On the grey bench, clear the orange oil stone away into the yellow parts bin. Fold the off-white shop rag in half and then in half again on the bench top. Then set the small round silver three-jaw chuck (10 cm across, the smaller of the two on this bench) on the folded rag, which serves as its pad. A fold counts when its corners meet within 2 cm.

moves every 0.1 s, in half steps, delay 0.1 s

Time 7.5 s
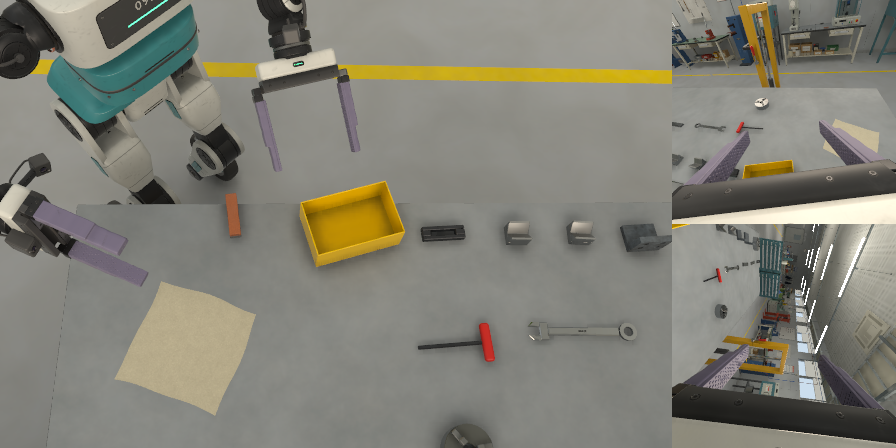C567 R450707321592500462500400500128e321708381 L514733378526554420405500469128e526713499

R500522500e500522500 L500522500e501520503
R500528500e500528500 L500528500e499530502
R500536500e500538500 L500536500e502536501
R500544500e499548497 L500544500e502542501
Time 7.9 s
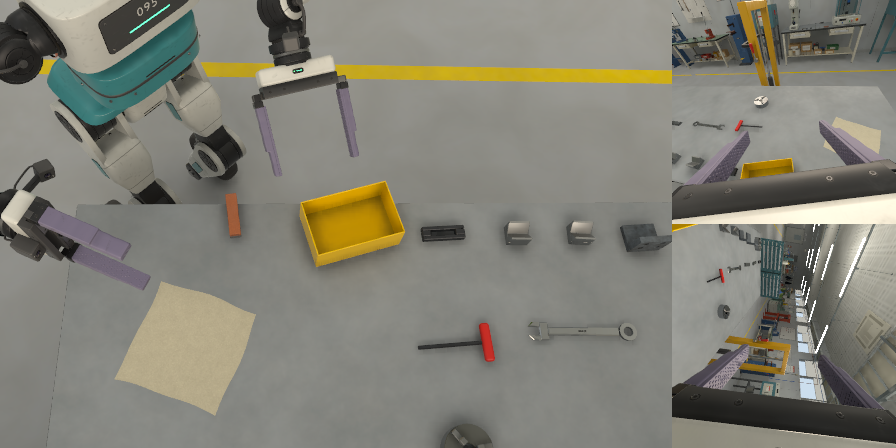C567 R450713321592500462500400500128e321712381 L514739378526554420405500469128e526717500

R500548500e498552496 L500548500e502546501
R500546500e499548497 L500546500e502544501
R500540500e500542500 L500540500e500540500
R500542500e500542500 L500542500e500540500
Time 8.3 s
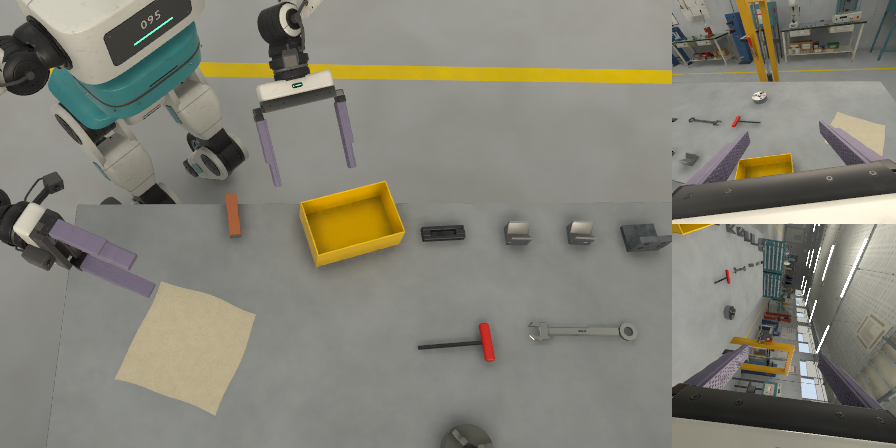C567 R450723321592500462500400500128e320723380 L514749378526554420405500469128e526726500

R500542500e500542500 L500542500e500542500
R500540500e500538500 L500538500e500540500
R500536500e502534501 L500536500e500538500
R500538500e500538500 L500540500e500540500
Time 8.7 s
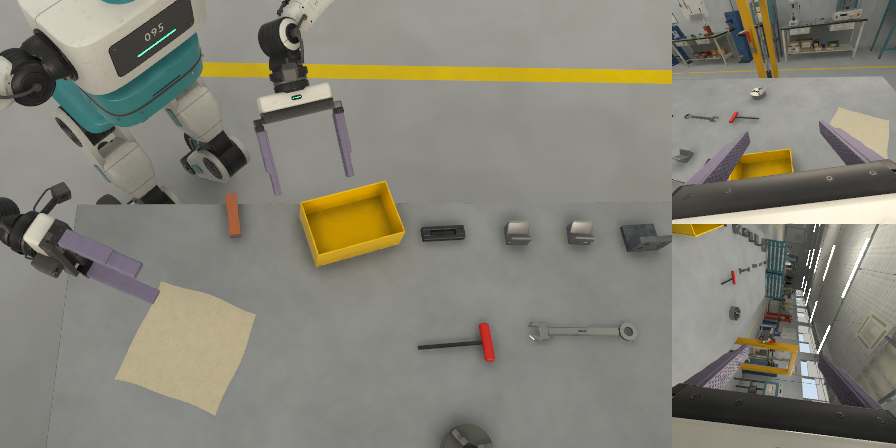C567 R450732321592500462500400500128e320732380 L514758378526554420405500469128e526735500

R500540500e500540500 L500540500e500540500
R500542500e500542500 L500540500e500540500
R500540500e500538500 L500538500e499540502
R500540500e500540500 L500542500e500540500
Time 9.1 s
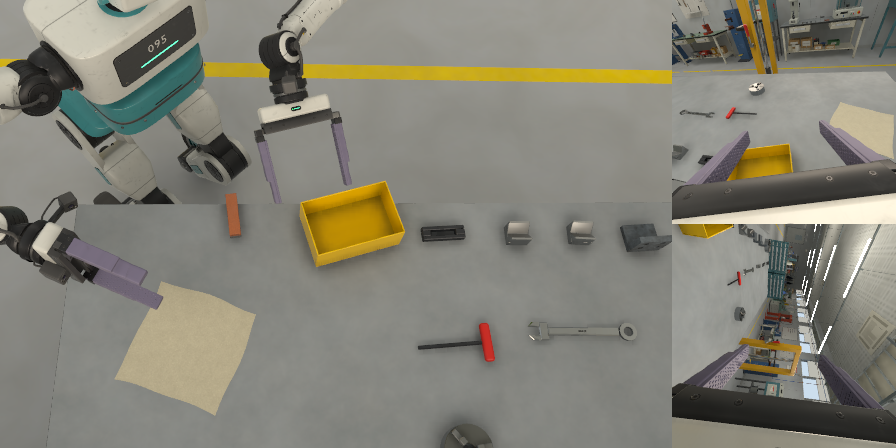C567 R450741321592500462500400500128e320741380 L514767378526554420405500469128e526744500

R500538500e500538500 L500540500e500540500
R500538500e500536500 L500538500e500538500
R500536500e502534501 L500534500e500536500
R500538500e500538500 L500538500e500538500
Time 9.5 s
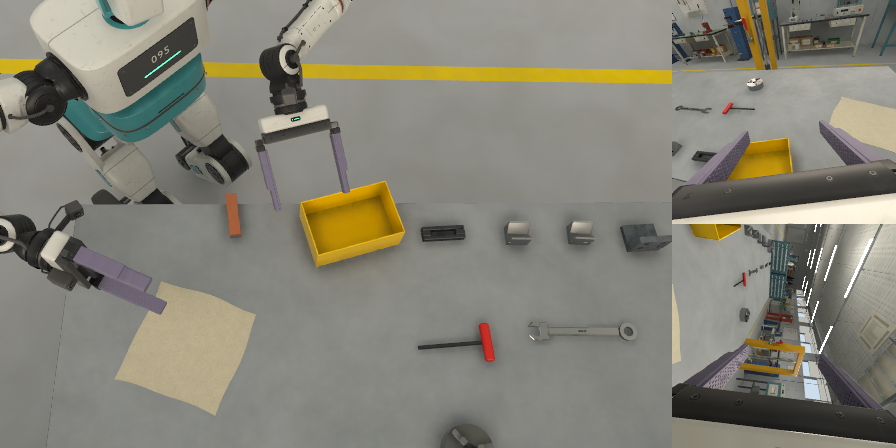C567 R450750321592500462500400500128e320750380 L514776378526554420405500469128e526753500

R500540500e500540500 L500540500e500540500
R500540500e500540500 L500540500e500540500
R500538500e500538500 L500538500e500538500
R500538500e500538500 L500538500e500538500
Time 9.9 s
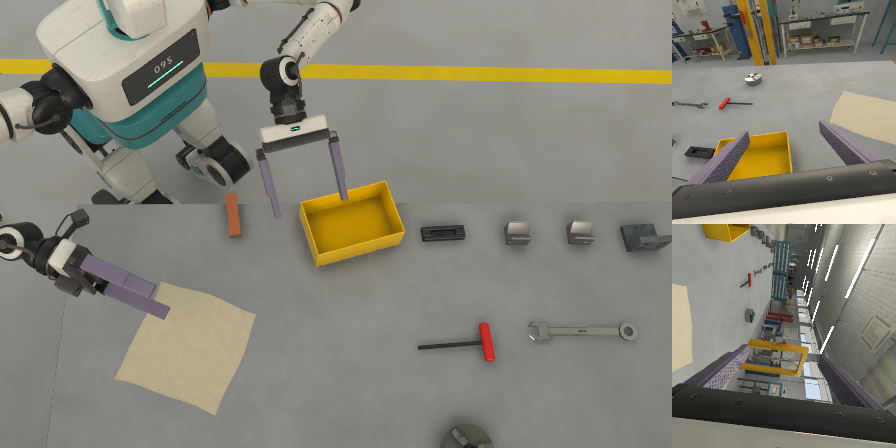C567 R450758321592500462500400500128e320759380 L514784378526554420405500469128e526762500

R500538500e500538500 L500538500e500538500
R500536500e502536501 L500536500e500538500
R500538500e500538500 L500538500e500538500
R500538500e500538500 L500538500e500538500
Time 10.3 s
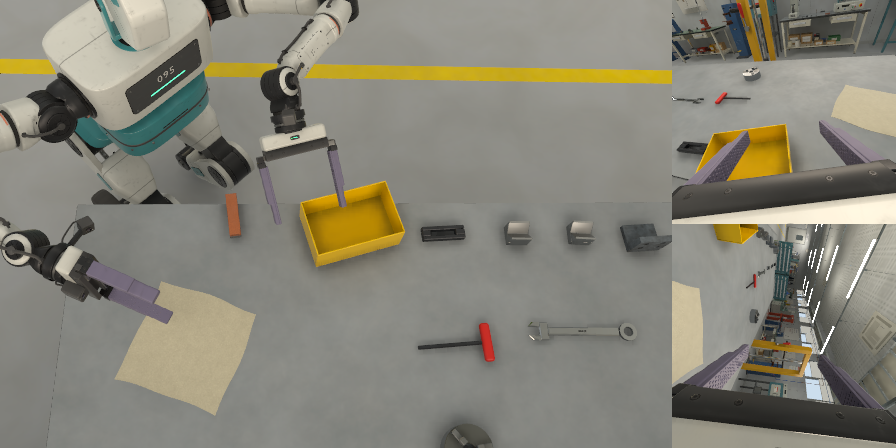C567 R450767321592500462500400500128e320767380 L514793378526554420405500469128e526770500

R500532500e501530503 L500534500e499534502
R500522500e503518507 L500524500e497530501
R500514500e503508507 L500512500e498518499
Re502504501
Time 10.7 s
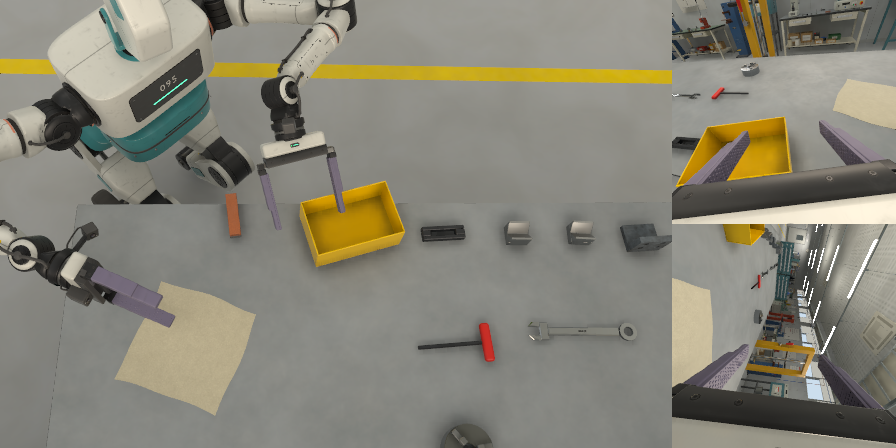C567 R450773321592500462500400500128e321774381 L514799378526554420405500469128e526778500

hold
hold
L500504500
hold
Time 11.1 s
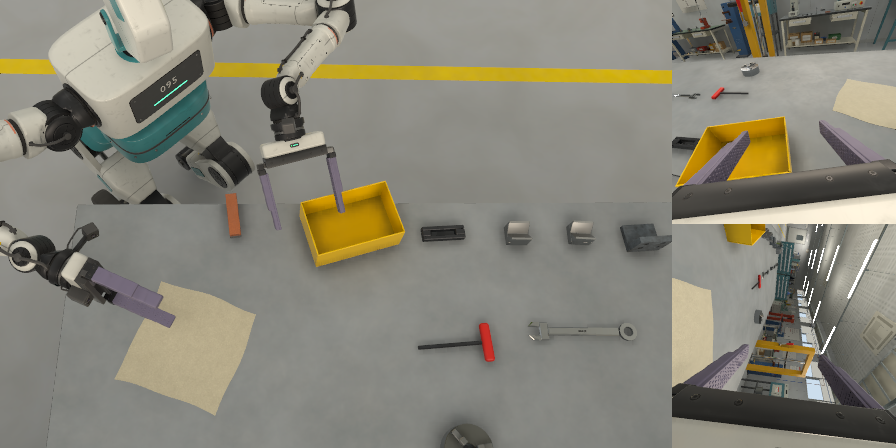C567 R450773321592500462500400500128e321774381 L514799378526554420405500469128e526778500

L500502500500500500488
L501506498
L500512496500500500460
L503520492500500500460
L502526489498500499460
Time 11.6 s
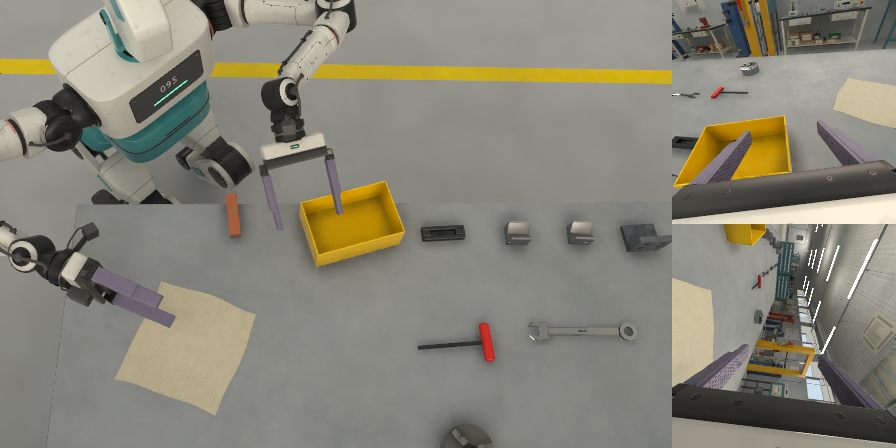C567 R450773321592500462500400500128e321774381 L514801378526554420405500469109e526779499

L502528489498500499467
L501530491500502500460
L503530492
L504530490500500500488
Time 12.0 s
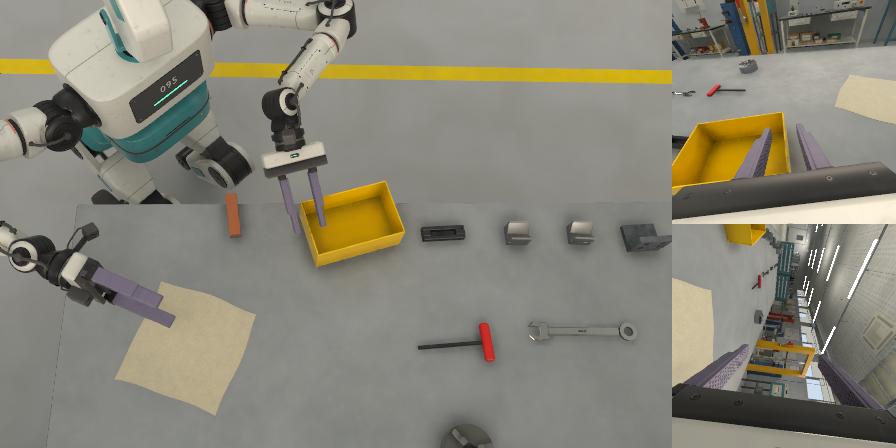C567 R450773321592500462500400500128e321774381 L514807376526554420405500469034e527782498

L503530492
L501530494500500500497
L500524496
L499514497
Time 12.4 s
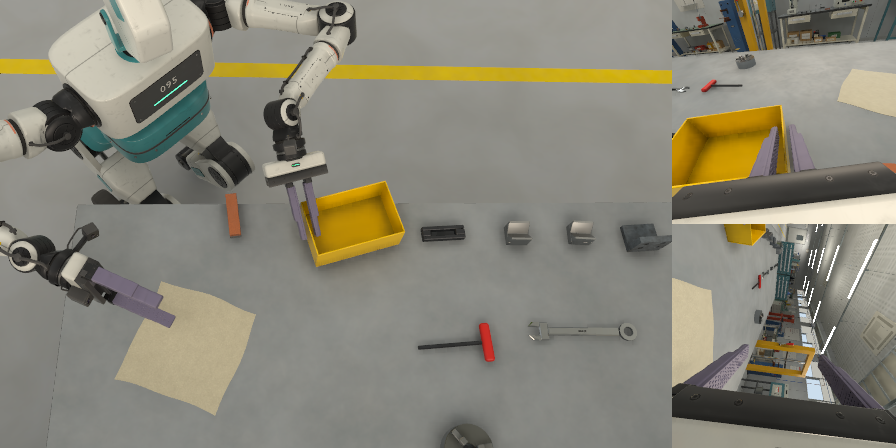C567 R450773321592500462500400500128e321774381 L515813374526554420405500469019e527786497

L500508500
hold
hold
L500498500500500500480
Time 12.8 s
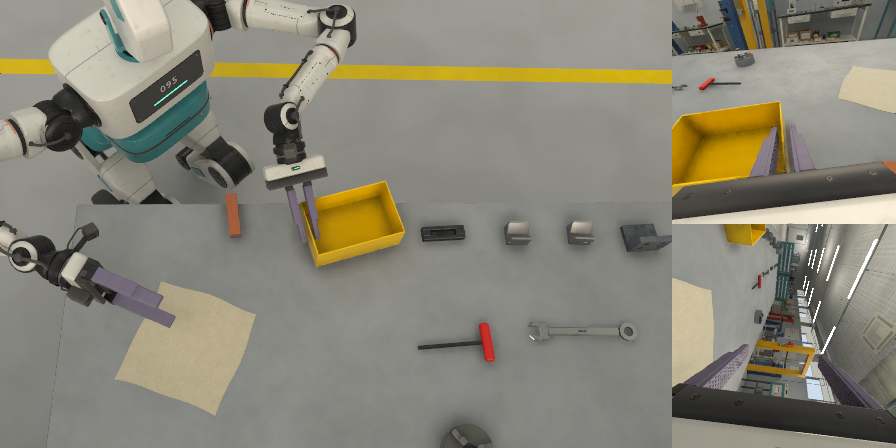C567 R450773321592500462500400500128e321774381 L515815374526554420405500469019e527787496

hold
hold
hold
hold
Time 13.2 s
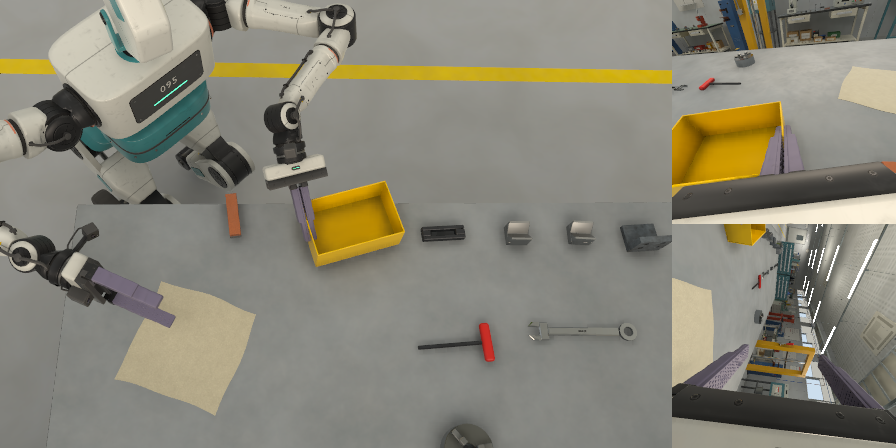C567 R450773321592500462500400500128e321774381 L515815374526554420405500469002e527787496

hold
L500490500
L500476500e496480500
L503454499
L506442499500500496500
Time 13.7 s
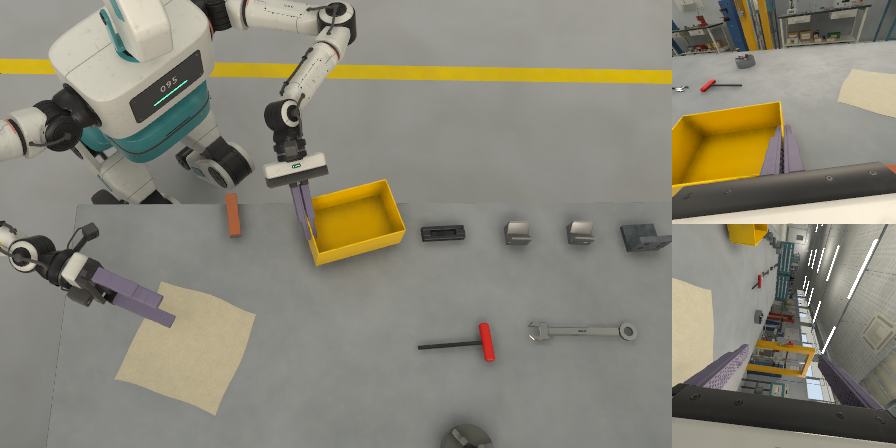C567 R450773321592500462500400500128e321774381 L515810374526554420405500469002e527784497

L512446500505500484500
L517454499509502470500
L523458498511502464500
L524458499509502463500
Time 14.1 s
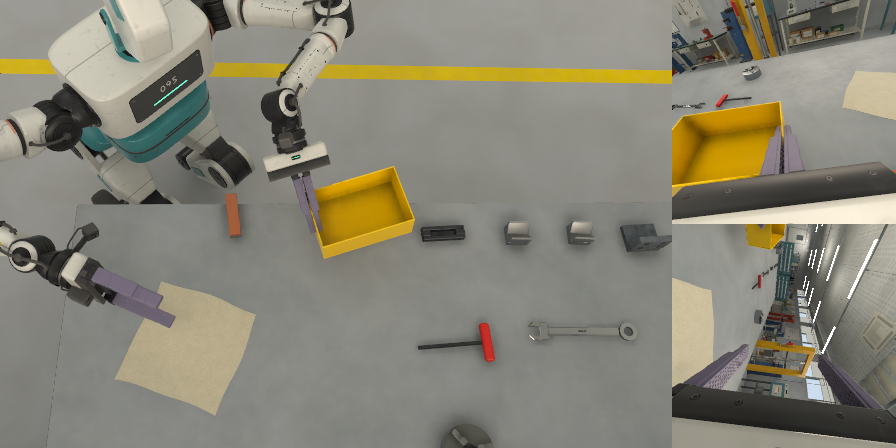C567 R450773321592500462500400500128e321774381 L518800373533553422406515471002e525778495

L524458499511502464500
L524460499511504464500e483466494
L524460499509504466500e482468496
L527458498509502466500e483472497
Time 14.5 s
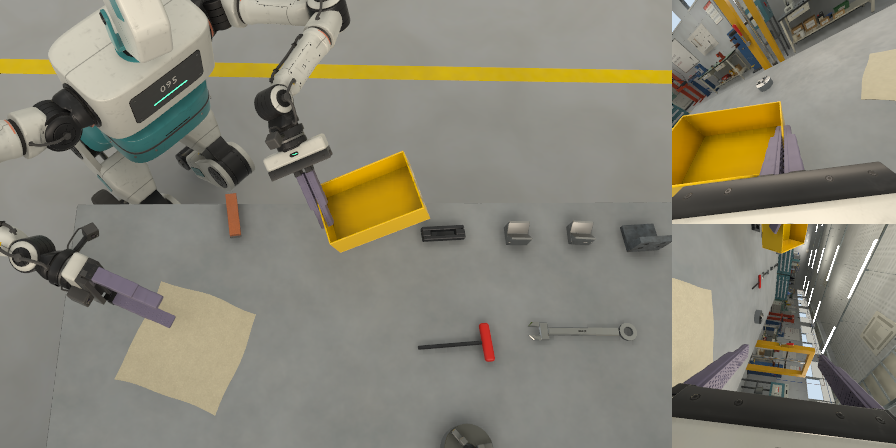C567 R450773321592500462500400500128e321774381 L523791373545548425413542475002e521771493

L525460497511502464500
L524462499509502463500
L524462499508502465500
L523464498508502465500
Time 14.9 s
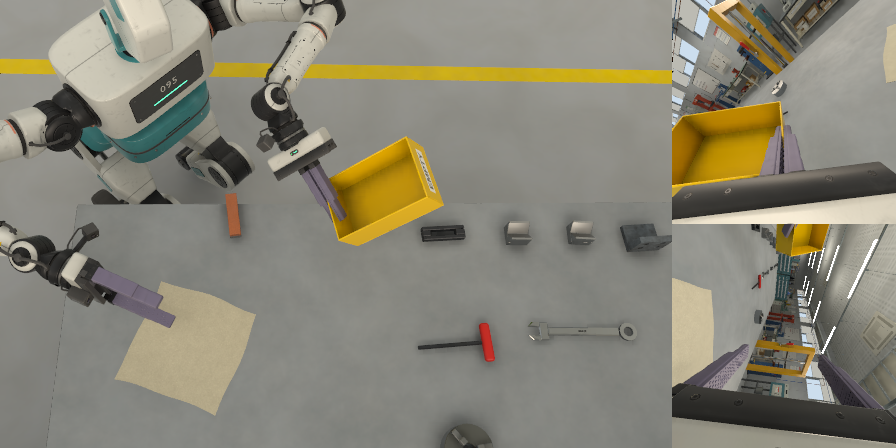C567 R450773321592500462500400500128e321774381 L529783373556540427427566480002e517766492

L521464497509502463500
L523466498509502463500
L523466498508504465500
L523466498508504465500e492484505
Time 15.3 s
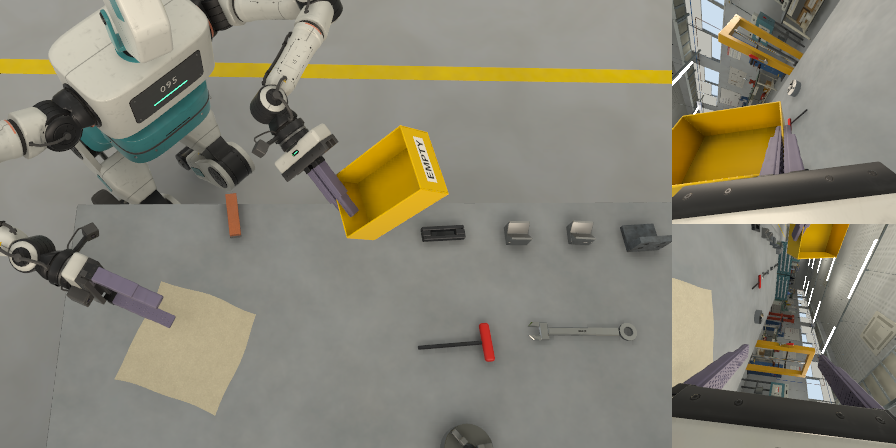C567 R450773321592500462500400500128e321774381 L535774372564527428450586488002e515762491

L523466498508502465500
L521466497508502465500
L521472497508502465500
L521472497508504465500
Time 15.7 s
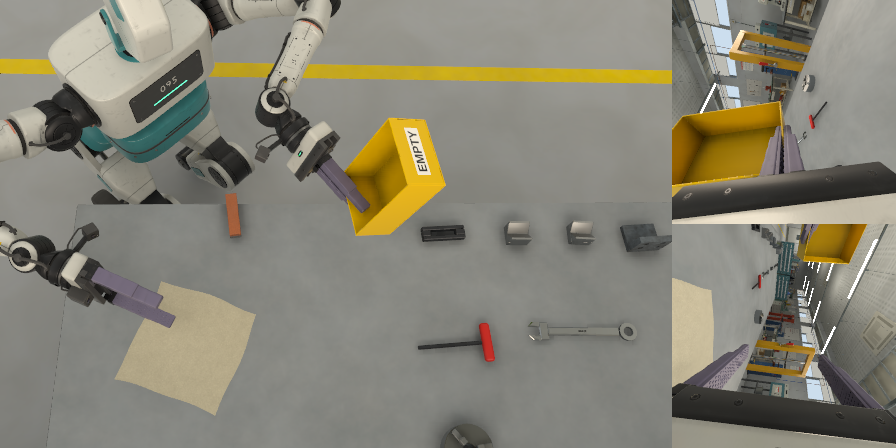C567 R450773321592500462500400500128e321774381 L539768371568515428472596493002e514760492

L518472497506504464500
L520472498506502464500
L519474496506502464500
L519474496505502465500e499496506
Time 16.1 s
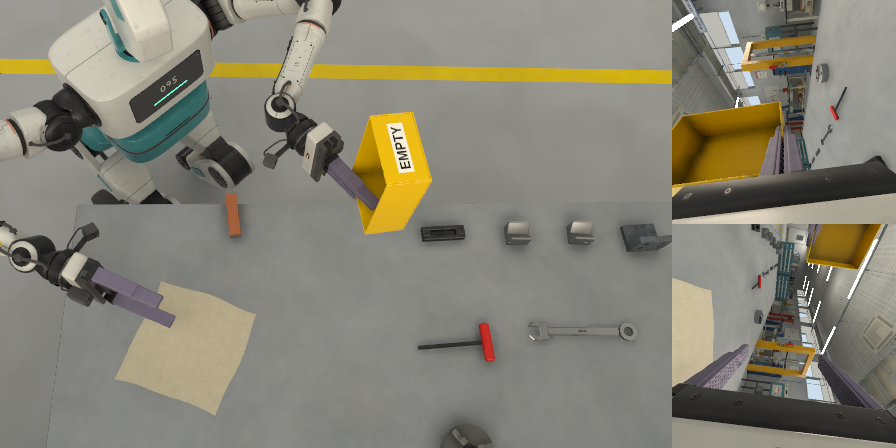C567 R450773321592500462500400500128e321774381 L543762370568500427499600499002e514760493

L520476498507502466500
L518476497508502465500
L521478497506502464500
L519480496505504465500
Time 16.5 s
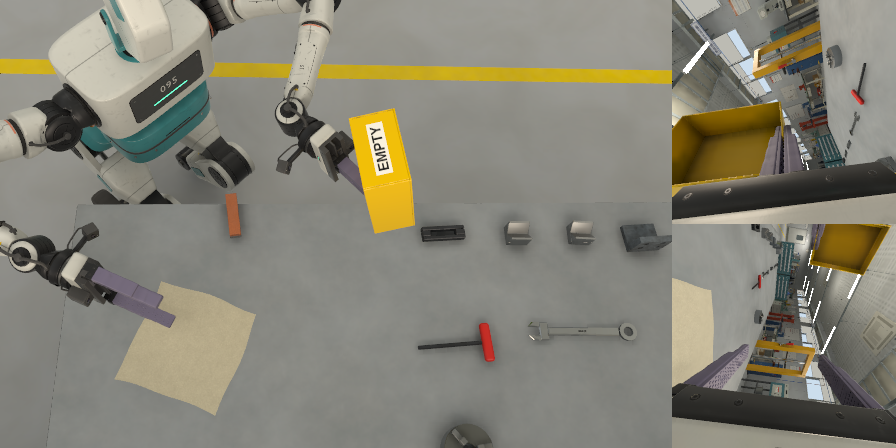C567 R450773321592500462500400500128e321774381 L548756369564484425530595505002e515760494

L517482496505504465500
L515484498503502464500
L517484496503502464500
L517484496505504465500
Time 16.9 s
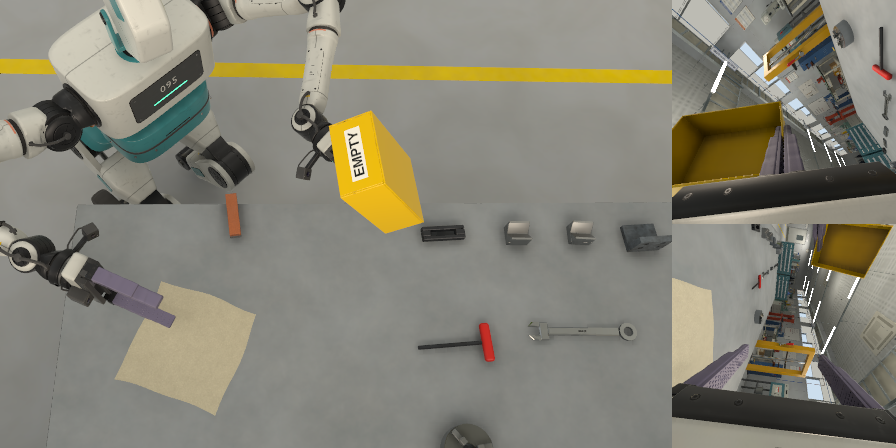C567 R450773321592500462500400500128e321774381 L551753369557471423552585507002e516762495

L517484496505504465500e508510503
L517486496503502464500
L515488495503502464500
L515490498503502464500
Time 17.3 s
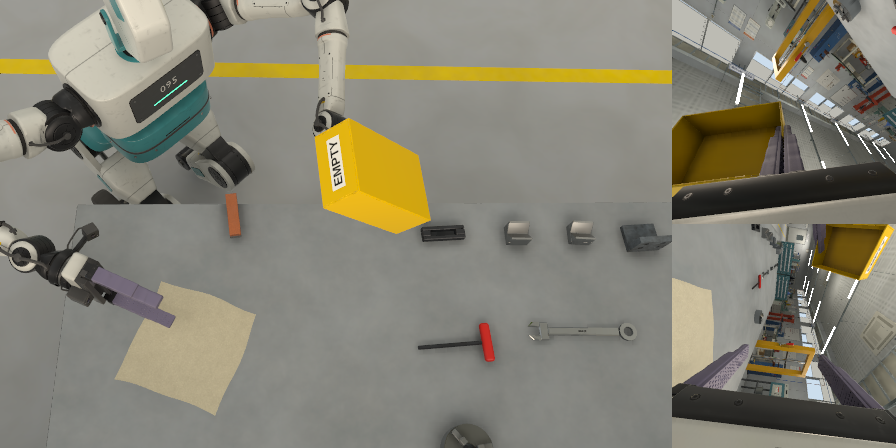C567 R450773321592500462500400500128e321774381 L555750368546460421574567508002e519765495

L515488498503502464500
L514492497503504464500
L514494497502504466500
L514496497502502466500
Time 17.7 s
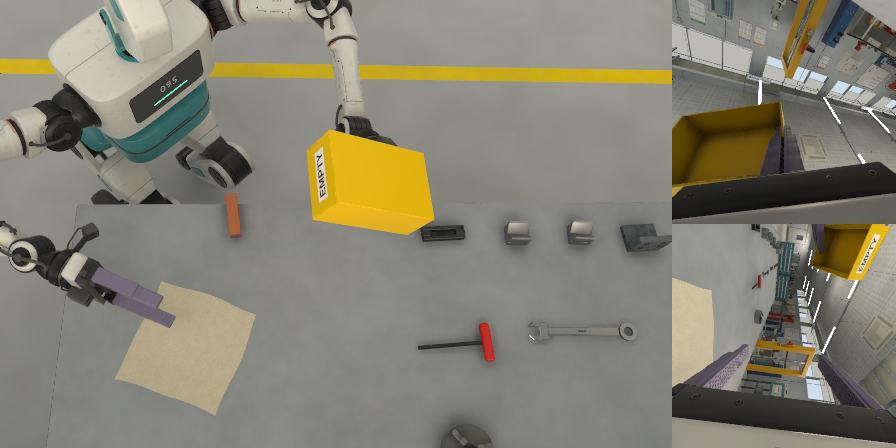C567 R450773321592500462500400500128e321774381 L558748367531451418589544508002e521770495

L510496495503502464500e507528485
L512496496502502463500e503526480
L515498498502502466500
L510498495501502468500
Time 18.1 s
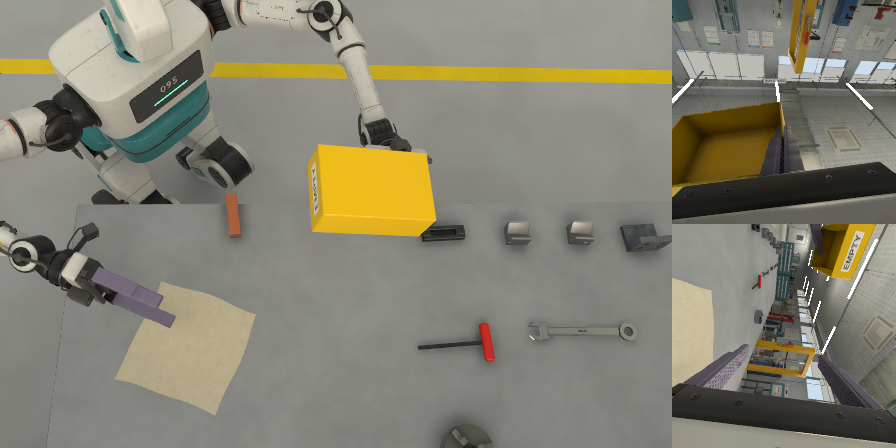C567 R450773321592500462500400500128e321774381 L562747366513446417599514507002e522776491

L508498495501502475500e496520476
L507500497502500485500e500516486
L503498502500500493500
hold
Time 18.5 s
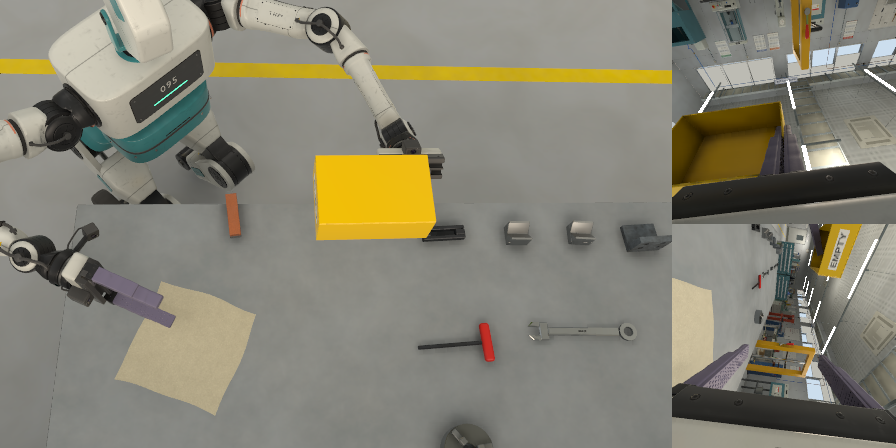C567 R450773321592500462500400500128e321774381 L563747366505446416600501506002e521779487

hold
hold
R497508505499502494500
R499514513498504492500
R504516519498504492500
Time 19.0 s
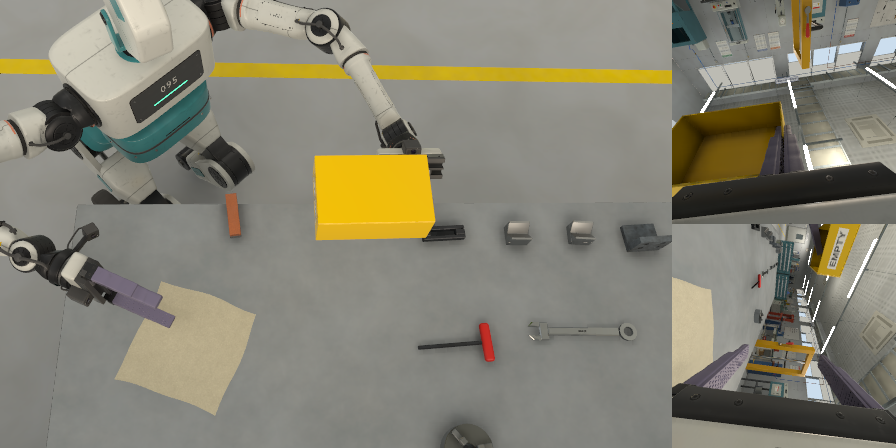C567 R450774321592499461499400500128e320778380 L563747366505446416600500506002e521780487

R507514523495504492500
R507514523495502492500
R505512522495502492500
R509512527495504492500
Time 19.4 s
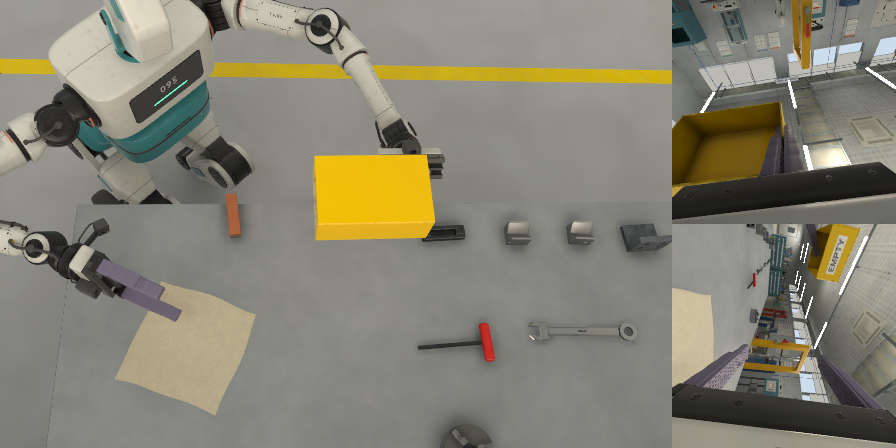C567 R451777326591492459493400503128e319796376 L563747366505446416600500506002e521780487

R525508544496506491500
R541498559498508492495
R555476563501506498500
R565462562505504508491
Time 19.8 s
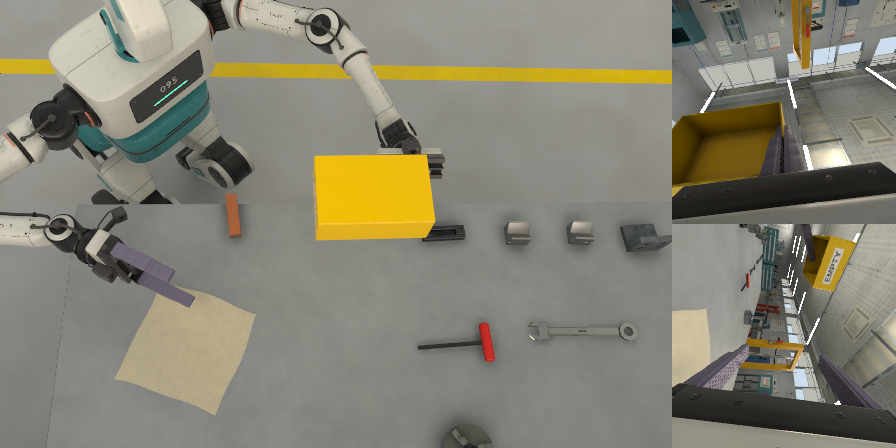C567 R456779335588485455486401506128e323801372 L563747366505446416600500506002e521780487

R570458565506504513500
R572456566506504513497e633496434
R570456565505504510500e641476451 Le500500500
R568456566505504508496
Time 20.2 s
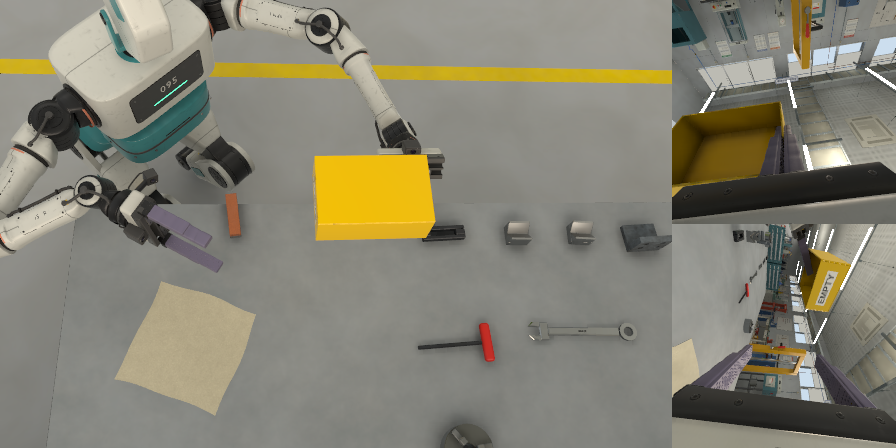C567 R471770350588493452494400503116e347804358 L563747366505446416600500506002e521779487

R561458564503502507500
R556460561502502504497
R555462560
R552460561500500500496
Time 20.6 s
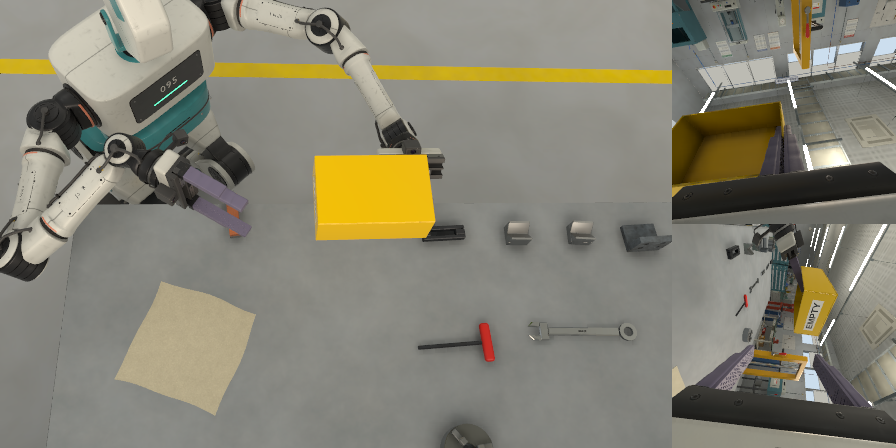C567 R485760364587499450499400500109e376795354 L563747366505446416600500506002e521780487

R549460561
R549462561499500497496
R549462561e572454533
R543466555
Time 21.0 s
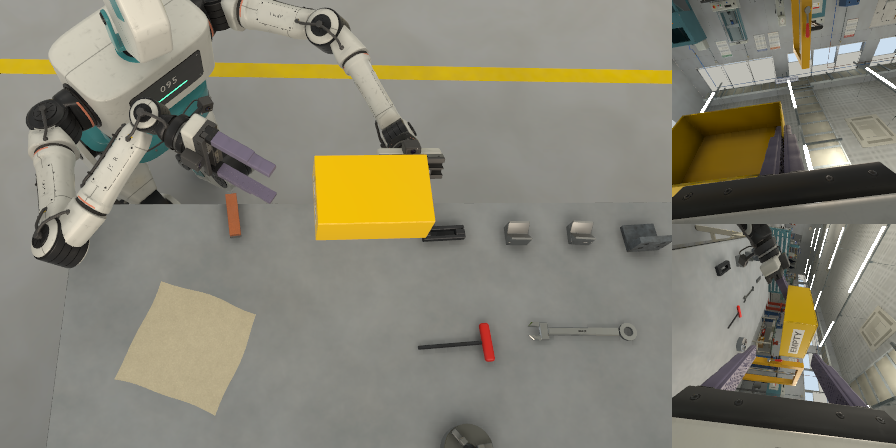C567 R496752377587499450499400500101e396786358 L563747366505446416600500506002e521780487

R532472543
R519484526 L501500498
R509494512
hold
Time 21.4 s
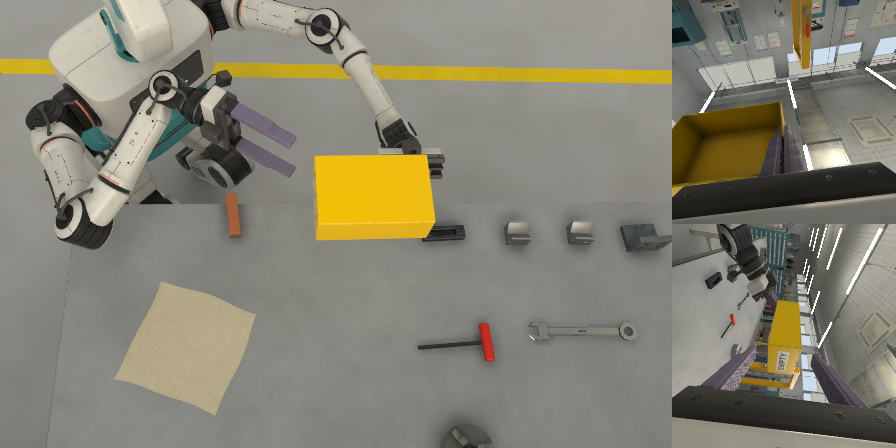C567 R504746387587499450499400500101e407779365 L563747366505446416600500506002e521780486

R500500500
hold
R501500498500500500497
R508500495
R515500491499498502500
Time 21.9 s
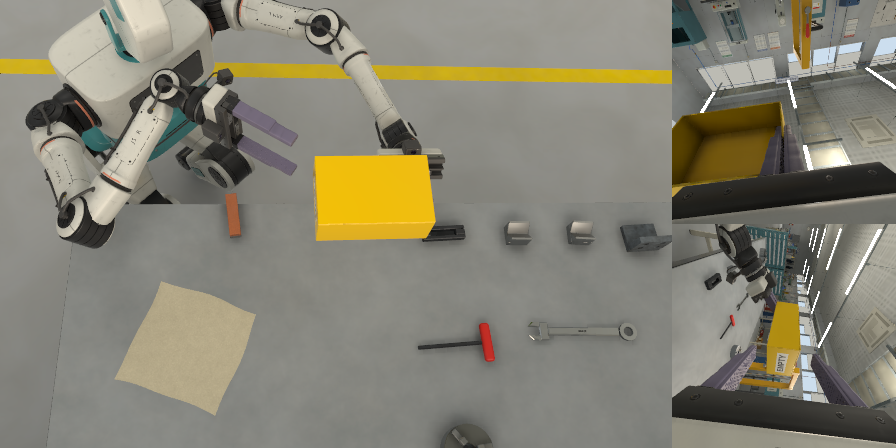C567 R504746387587498450498400500101e407779365 L563747365505446416600500506002e521780486

R524500484
R529500480
R529500483500500500491
R526498485
